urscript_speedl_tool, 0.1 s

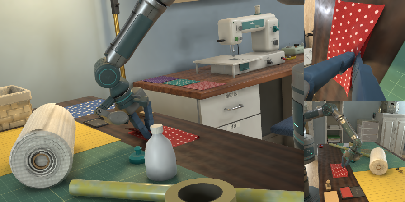R -53 386 1254, 39 88 26, -74 47 -49, 1. Camera 405, -2 22 98, 99 11 0

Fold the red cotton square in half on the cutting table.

speedl(in_tool([-0.001, -0.001, -0.003, 0.00, 0.00, 0.00]), a=5)
rq_move(186)
